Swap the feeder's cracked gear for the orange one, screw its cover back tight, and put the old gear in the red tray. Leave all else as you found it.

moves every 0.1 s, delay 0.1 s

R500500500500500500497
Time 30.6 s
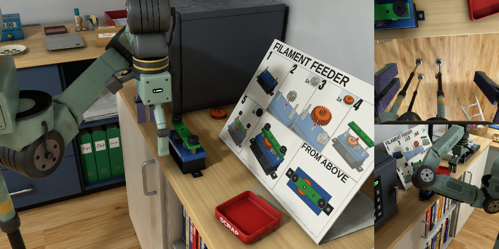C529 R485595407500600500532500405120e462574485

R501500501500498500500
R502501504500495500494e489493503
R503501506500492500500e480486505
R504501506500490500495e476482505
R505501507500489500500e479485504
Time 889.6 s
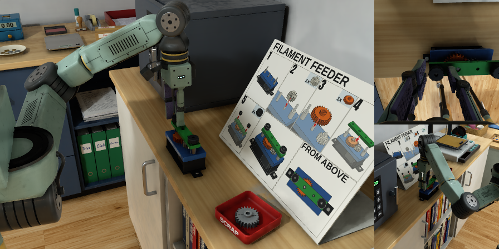C529 R494610457502600499535498406037e414592463

R500500500501500501500
Re497492498
hold
Re497492497
hold
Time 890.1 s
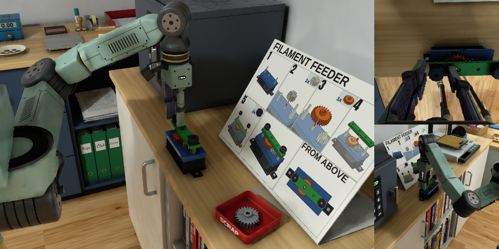C529 R494610457501600500535500406037e413589463

hold
R500500500501500500500
hold
hold
R500500500500498500500
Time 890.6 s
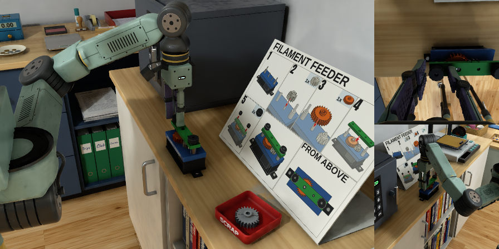C529 R494610457501600501535500406037e412587462

R500500500499487500500
R500500500499475500500
R500500501500470500500
R500500500500469500500
R500500500500470500500
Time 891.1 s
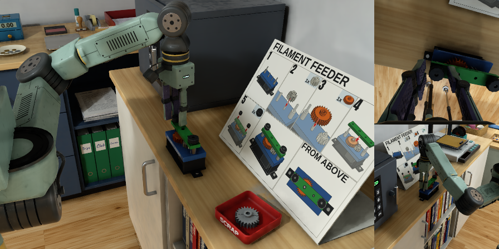C529 R494610457500600500562500422037e411585461

R500499500500470500500
R500500500500469500500
R499500500500469500500
R499500500500472500500
R500500500500483500500
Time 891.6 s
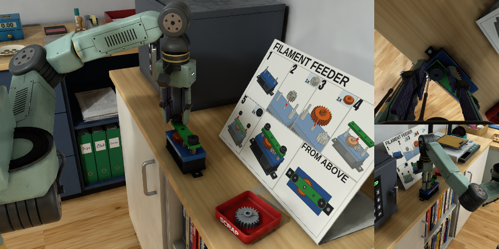C529 R494610457500600500595500469037e409579459

hold
R500500500500499499500
hold
R500500499500500500500
hold
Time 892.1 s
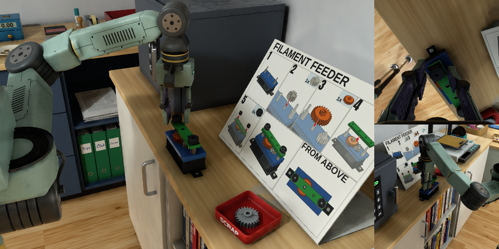C529 R494610457501600500599499484037e408577458

R500500500
hold
hold
hold
R500500500500500500463
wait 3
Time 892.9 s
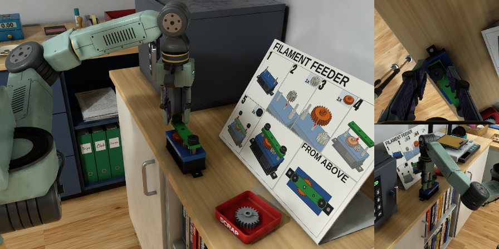C529 R494610457500600500599500484034e408577458

hold
hold
hold
hold
R500500500
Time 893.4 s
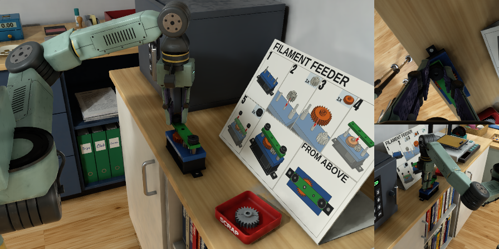C529 R494610457501600500599500484023e408577458

hold
hold
hold
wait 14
R500500500500507500500
R500500500500519500500
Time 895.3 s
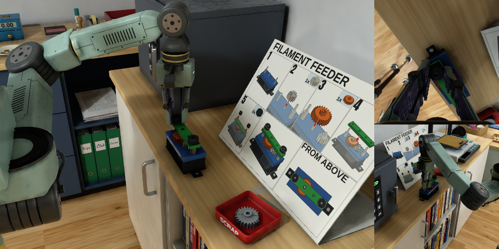C529 R494610457501600500598499483023e408577458

R500500500500528500500
R500500500500531500500
R500500500500531500500
R500500500500531500500
R500500500500531500500
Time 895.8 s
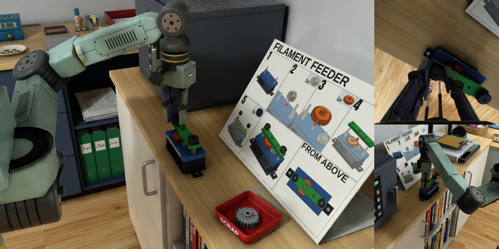C529 R494610457501600500577499436023e410583460

R500500500500531500500
R500500500500530500500
R500500500500523500500
R500500500501512500500
hold
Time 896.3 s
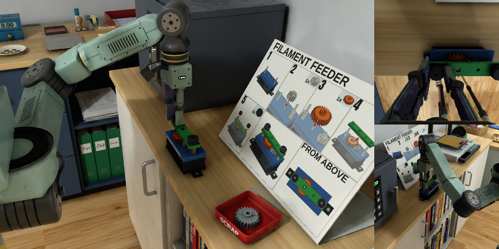C529 R494610457501600500536499407023e413589462

hold
R500500500500499500514
hold
hold
hold
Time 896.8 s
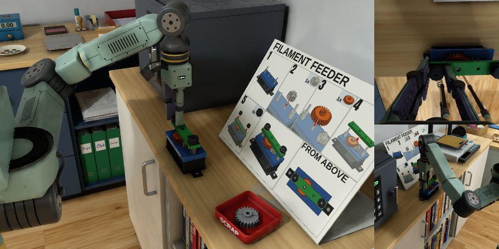C529 R494610457501600500535499407030e413589462

hold
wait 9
R500499500
R500498500501500501500e498490498
R500498500e496485496
R500498500e496488496
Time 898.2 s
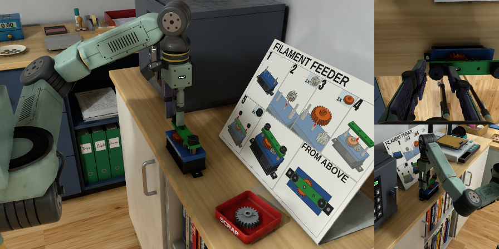C529 R494609457500600501536501407037e413588462

hold
hold
hold
R500500500500500500463
hold
hold
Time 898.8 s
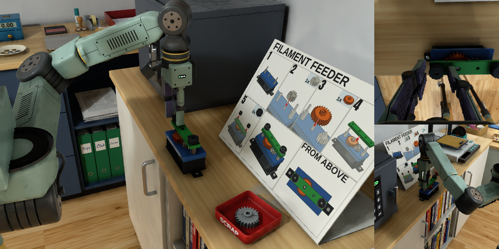C529 R494609457500600501536501407036e412584461

hold
hold
R500500500
hold
hold
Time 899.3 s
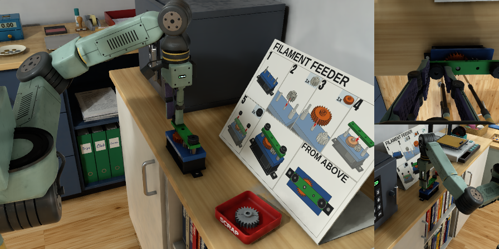C529 R494609457500600500536501407024e412585461

hold
hold
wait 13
R500500500500500500514
hold
hold
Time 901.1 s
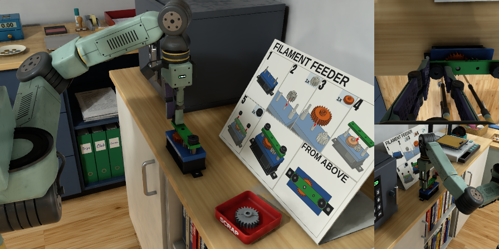C529 R494609457500600500536501407024e412585461

hold
hold
hold
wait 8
R500500500500493500500
R500500500500481500500
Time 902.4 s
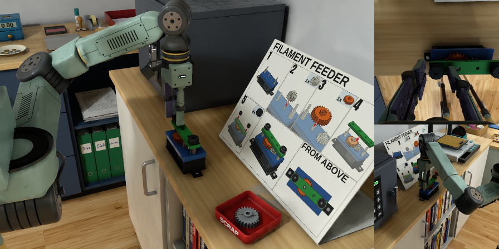C529 R494609457500600500536501407038e412585461

R500500500500472500500
R500500500500470500500
R500500500500469500500
R500500500500469500500
R500500500500469500500
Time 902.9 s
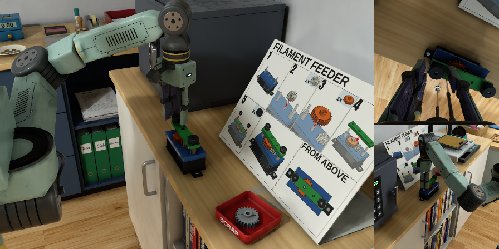C529 R494609457499600500575501434038e410580459

R500499500501469499500
R500500500500470499500
R500500500500500500500
hold
hold
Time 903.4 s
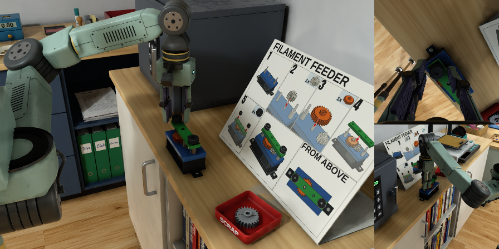C529 R494609457500600501595501469038e408576458

hold
hold
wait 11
Re502505502
Re506515506
Re509522509
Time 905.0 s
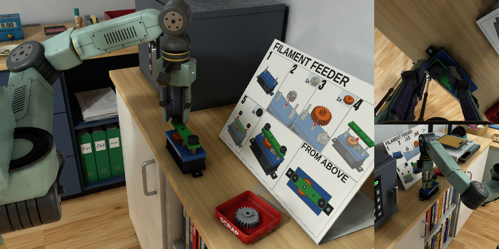C529 R494609457499600501593501464038e409577458

Re508519508
hold
hold
hold
R500500500500496500500
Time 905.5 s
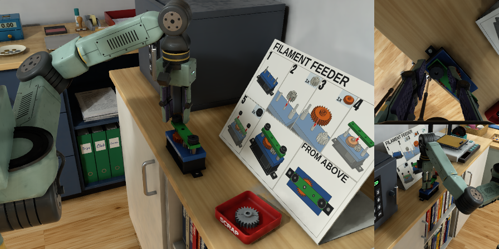C529 R494609457500600501593501464038e412584461

R500500500500488500500
R500500500500483500500
R500500500500486500500
R500500500500493500500
hold
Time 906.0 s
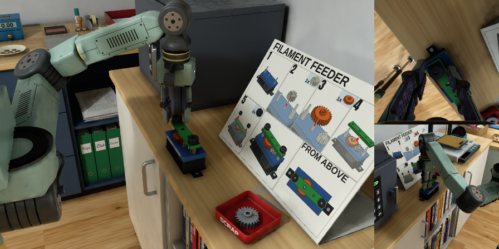C529 R494609457499600501598501482038e411582460

hold
hold
R499500500
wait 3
R500500500500500500462
hold
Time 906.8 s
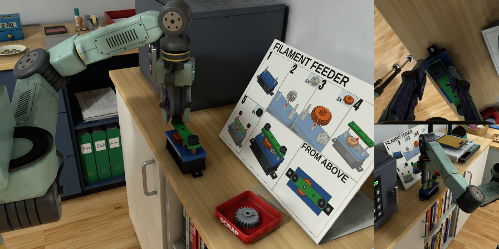C529 R494609457499600501599501484038e411582460

hold
hold
hold
hold
R500500501
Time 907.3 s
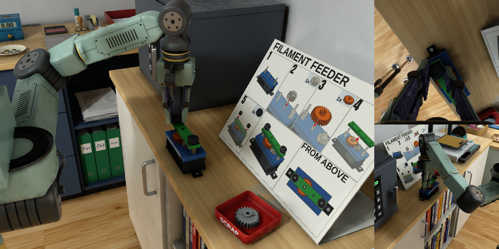C529 R494609457500600501599500484024e411582460

hold
hold
hold
R500500500
hold
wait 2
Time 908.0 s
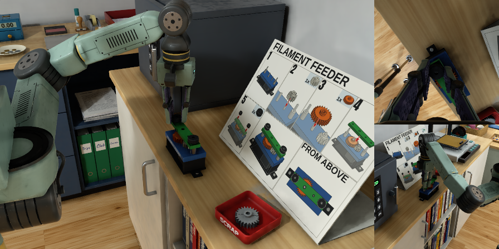C529 R494609457500600500599500484024e411582460

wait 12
R500500500500503500500
R500500500500509500500
R500500500500514500500
R500500500500516500500
R500500500500516500500
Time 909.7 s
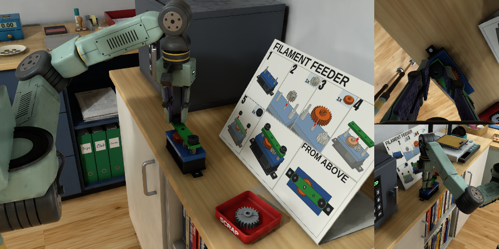C529 R494609457500600501595501470024e411584461

R500500500500516500500
R500500500500515500500
R500500500500515500500
R500500500500515500500
R500500500500515500500
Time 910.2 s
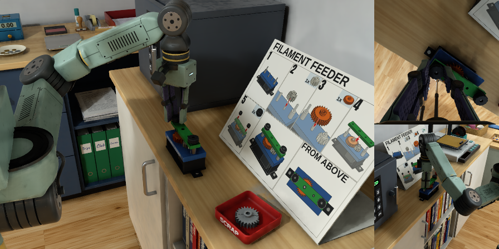C529 R494609457500600501582501443024e413587462

R500500500500516500500
R500500500500515500500
R500500500500515500500
R500500500500516500500
R500500500500516500500
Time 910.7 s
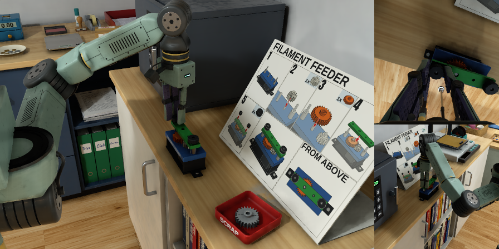C529 R494609457500600501563501422024e414590463

R500500500500515500500
R500500500500515500500
R500500500500516500500
R500500500500512500500
hold
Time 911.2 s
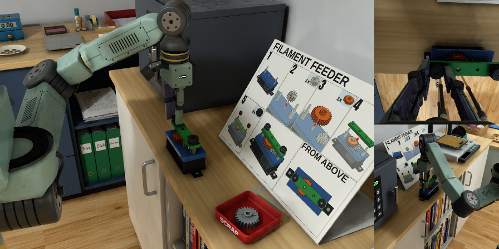C529 R494609457500600501538501407024e414590463

R500500500500501500500
hold
hold
R500500500500500500515
R500500500500500500514
hold
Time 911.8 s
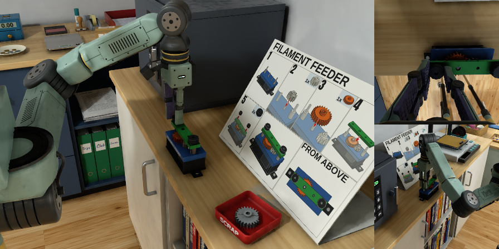C529 R494609457500600501536501407026e414590463

hold
hold
hold
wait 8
R500500500500493500500
R500500500500481500500
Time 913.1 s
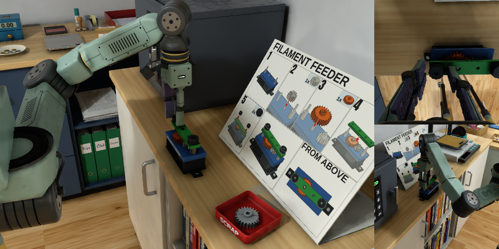C529 R494609457500600501537501407038e414590463

R500500500500472500500
R500500501500469500500
R500500501500469500500
R501500500500469500500
R500500500500469500500
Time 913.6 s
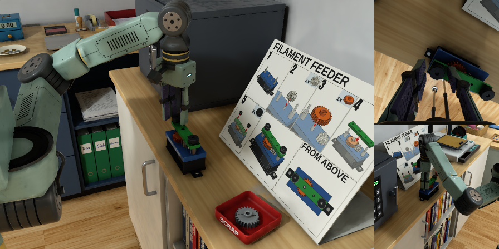C529 R494609457500600501579501438038e412586462

R500500500500470499500
R500499500501469499500
R500500500500476500500
R500500500500489500500
hold
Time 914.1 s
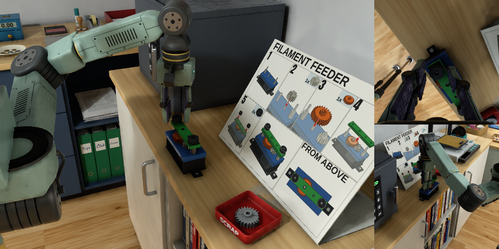C529 R494609457499600501599501484038e410580460

hold
hold
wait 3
R500500501500500500462
hold
R500500500
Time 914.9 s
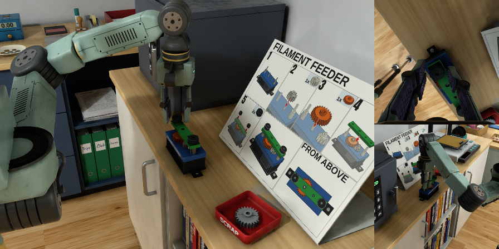C529 R494609457500600501599500484036e410580460

hold
hold
hold
hold
R500500500
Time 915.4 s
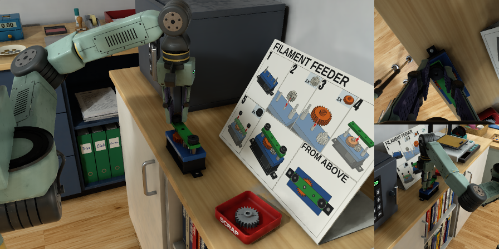C529 R494609457500600501599500484024e410580460

hold
hold
hold
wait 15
R500500500500507500500
R500500500500519500500
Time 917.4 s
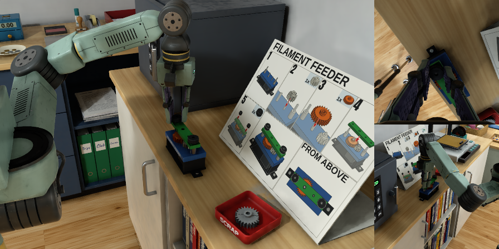C529 R494609457500600501599500483024e410580460

R500500500500528500500
R500500500500531501500
R500500500500531501500
R500500500500530501500
R500500500500531501500
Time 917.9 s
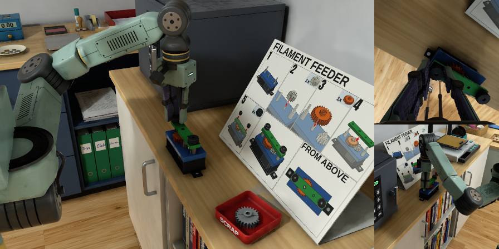C529 R494609457501600501577500436024e412586461

R500500500500531501500
R500500500500531501500
R500500500500524501500
R500500500500511500500
hold
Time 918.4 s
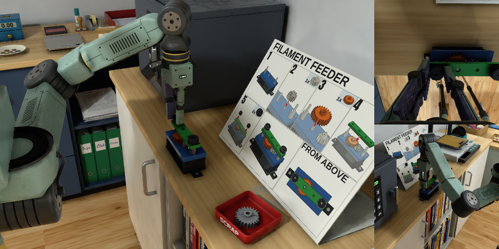C529 R494609457500600501536500407024e414590463

hold
R500500500500500500515
R500500500500500500514
hold
hold
hold
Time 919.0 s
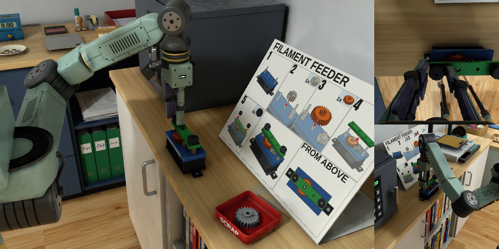C529 R494609457500600501536500407037e414590463

hold
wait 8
R500500500500493500500
R500500500500481500500
R499500500500472500500
R499500500500469500500
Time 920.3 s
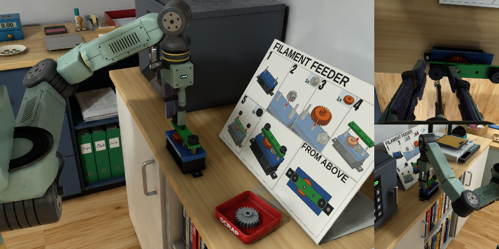C529 R494609457500600501548500412038e414589463

R500500500500469500500
R500500500500469500500
R500500500500470500500
R500500500500469499500
R500499500500469499500
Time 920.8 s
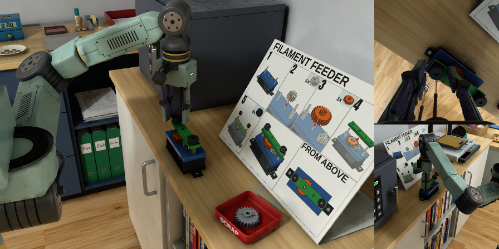C529 R494609457500600501588501452038e411584461

R500500500500476500500
R500500500
R500500500500497500500
hold
hold
